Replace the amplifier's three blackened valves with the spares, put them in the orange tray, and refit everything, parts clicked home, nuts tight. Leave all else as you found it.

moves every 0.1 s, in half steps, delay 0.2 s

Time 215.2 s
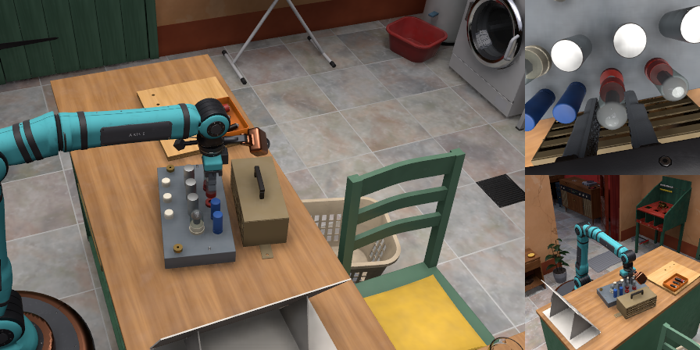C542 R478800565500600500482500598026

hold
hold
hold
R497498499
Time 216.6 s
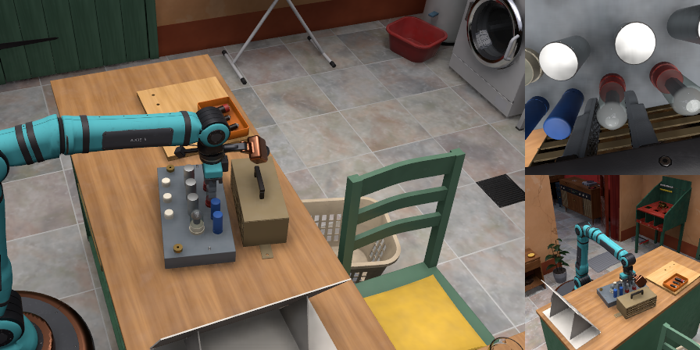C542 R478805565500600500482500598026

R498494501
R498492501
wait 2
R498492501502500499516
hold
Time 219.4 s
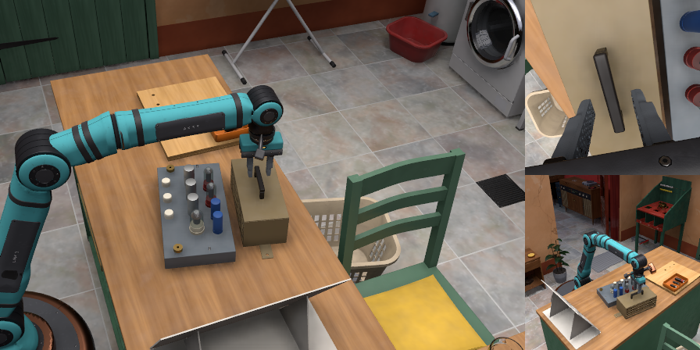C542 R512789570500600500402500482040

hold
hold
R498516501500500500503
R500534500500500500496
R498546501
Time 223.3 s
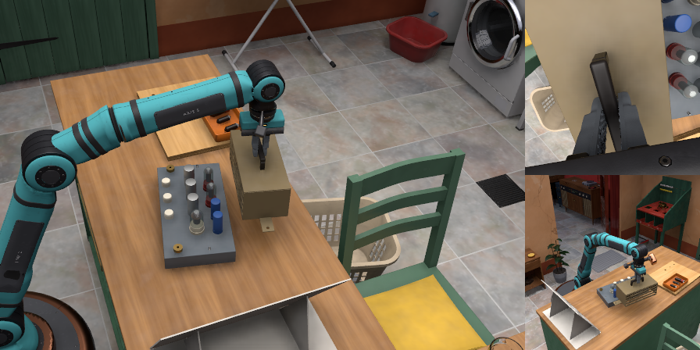C542 R507767568500600500402500483013

R378462483
R378470483
R381478482
R392502481
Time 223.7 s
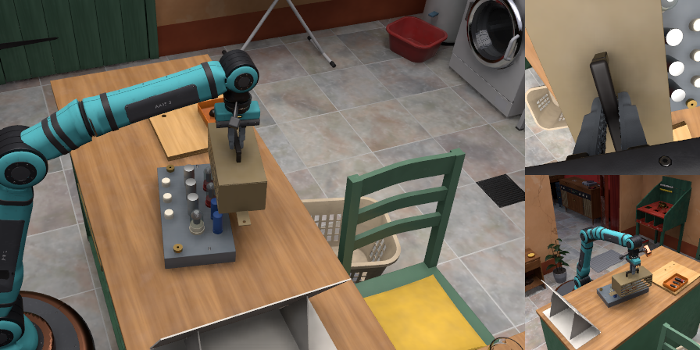C542 R490762566500600500402500483013

R405534482
R435572489
R465596495
R485596499
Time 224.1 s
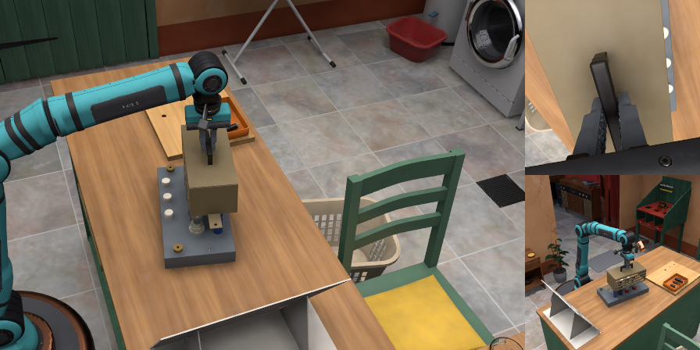C542 R473769563500600500402500483013

R494578500
R494544500
hold
hold
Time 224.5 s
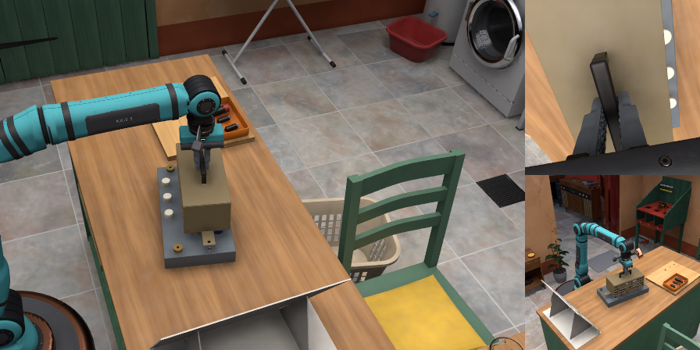C542 R472782563500600500402500483013

hold
R499496498
R501496497
hold
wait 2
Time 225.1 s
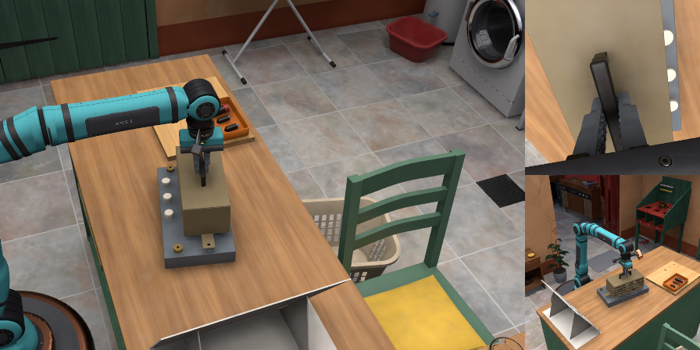C542 R472782563500600500402500483013

R498496501
R500498500
R500504500
R498512501
R498518501
R498520501
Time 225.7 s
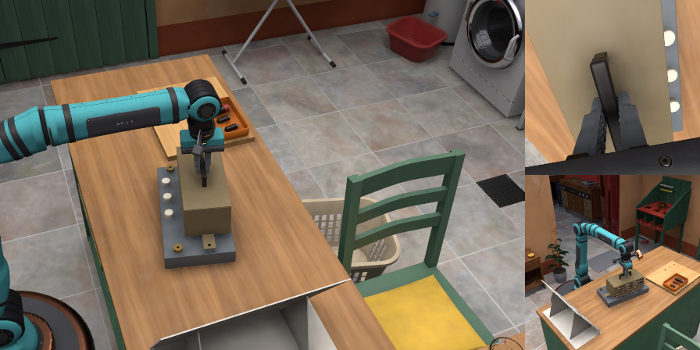C542 R473783563500600500402500483013

hold
R497504499
hold
hold
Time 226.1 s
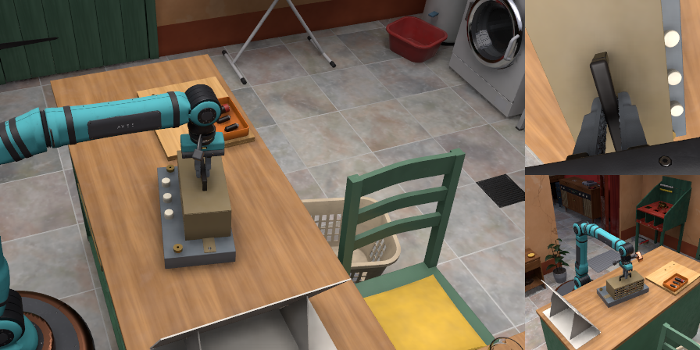C542 R473786563500600500402500482013

R498502501500500500522
hold
hold
R497498499
hold
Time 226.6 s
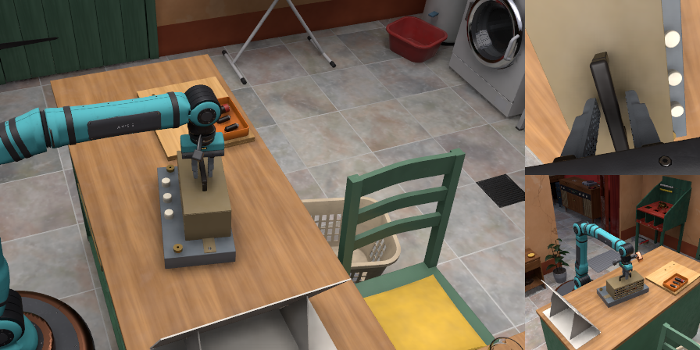C542 R473787563500600500402500483035

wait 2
R497470499
R492444503
R474426530495500498500
R450432564489500498504
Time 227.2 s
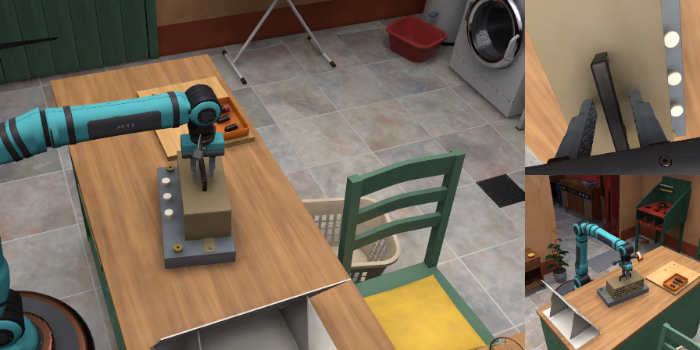C542 R473783563500600500402500483035

R430464598482500496500
R421498619480500496497
R414524631477500495500
R411534635477500495500
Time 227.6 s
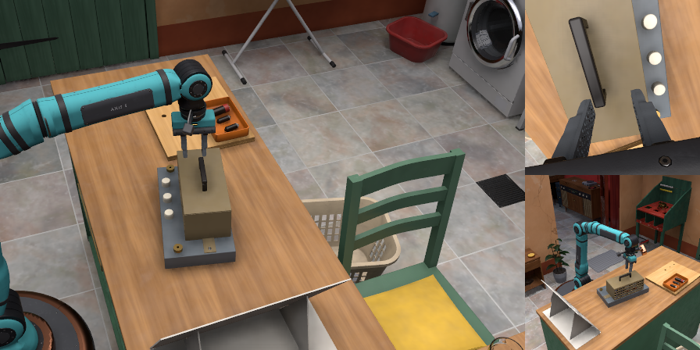C542 R461777579502599490402500483036

R411544628477500495500
R419560613480500496500
R444592570485500499500
R474618528494500500504
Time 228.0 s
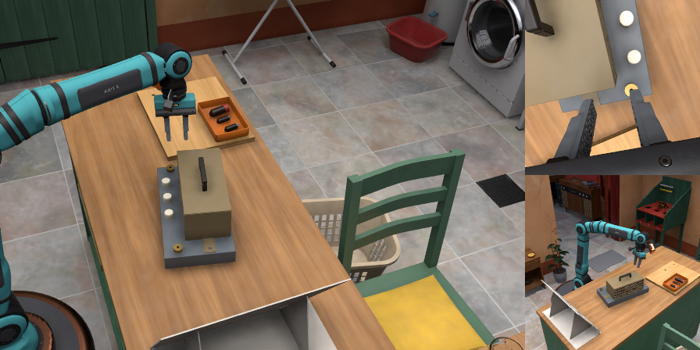C542 R449783599505597478402501483036

R494616494
R498592482
R497552486502500499497
hold
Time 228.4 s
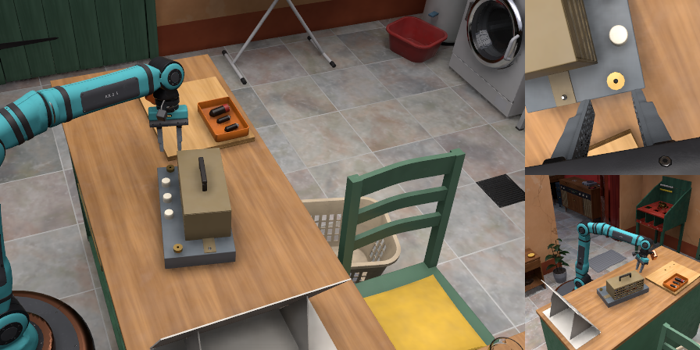C542 R446802602505596474401500483040

hold
hold
R499498498
hold
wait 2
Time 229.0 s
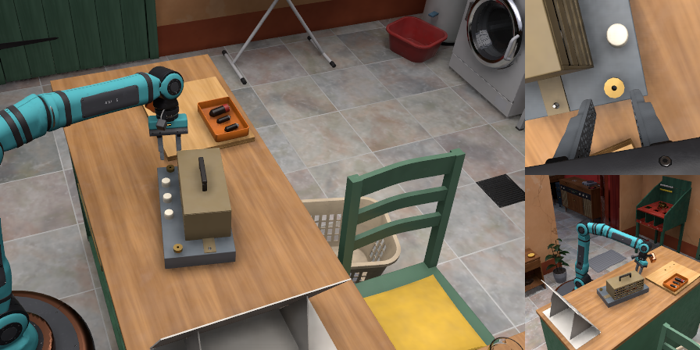C542 R446805601505597475402501483037

hold
R499498498
R501498497
hold
R501498497
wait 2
R497518492500498500503
R495536487500498500497
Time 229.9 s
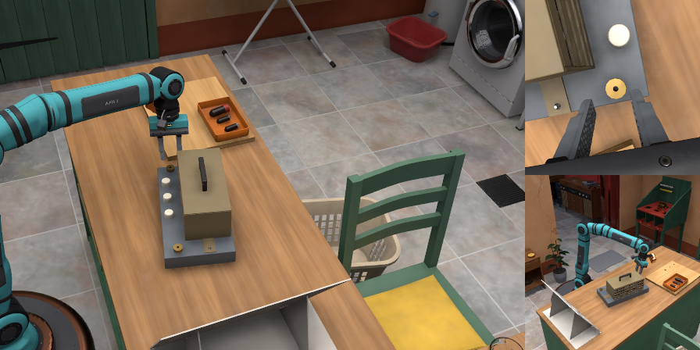C542 R446805601505597475402501483037

R497548480
R499544479
R499528484
hold
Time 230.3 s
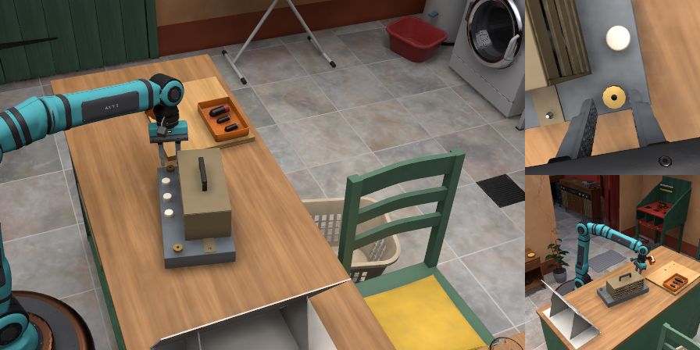C542 R446813598505597475402500482034

hold
hold
hold
R499498498500500500484
hold
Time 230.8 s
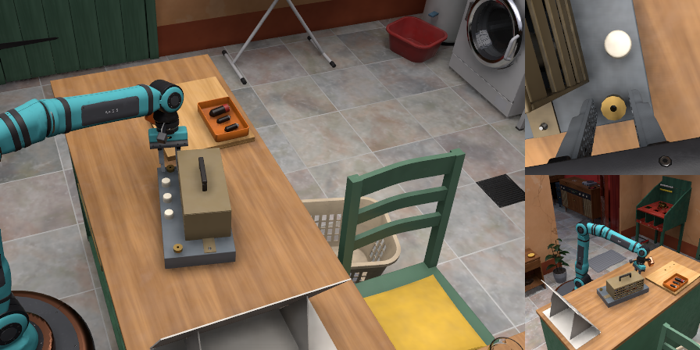C542 R446814597505597475402500482034

hold
hold
R500490500
R504476499500500500496
R520470504
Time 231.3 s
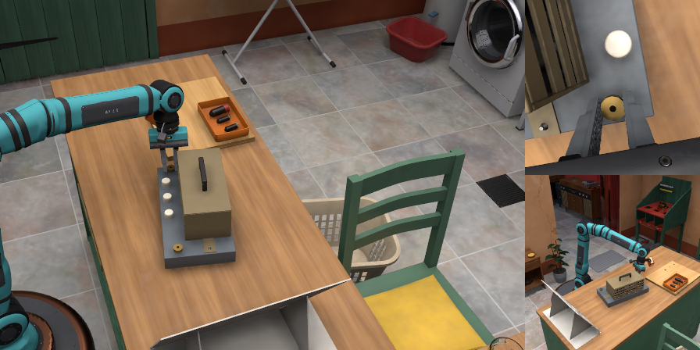C542 R446814597505597475402500482022

R543476513
R564486520
R574496523
R572498519
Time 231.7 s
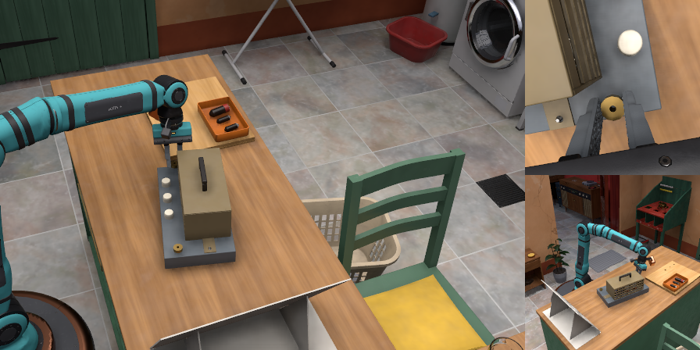C542 R453810600505597475402500482022

R564500514
R548500511
R527500505500500500500
R511498500
